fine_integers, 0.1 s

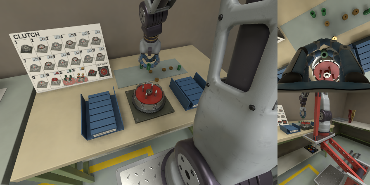R 772 -57 999, 23 -10 -97, -41 -91 0, 0, tips 18 -5 146, 18 6 146, -18 16 146, -18 -15 146. Base. Head -19 49. Camera 287 165 1374, 62 -21 -76, -32 -95 0
77154,-5666,99934,30004,-6394,3849,0,1822,-467,14631,1842,635,14625,-1842,1596,14644,-1842,-1508,14618,0,0,0,-3306,8569

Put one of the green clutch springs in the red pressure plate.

72056,-5025,100829,29124,-9062,3581,0,1822,350,14223,1842,-635,14033,-1842,288,14175,-1842,-141,14089,-3,-6,-1,-3310,8569
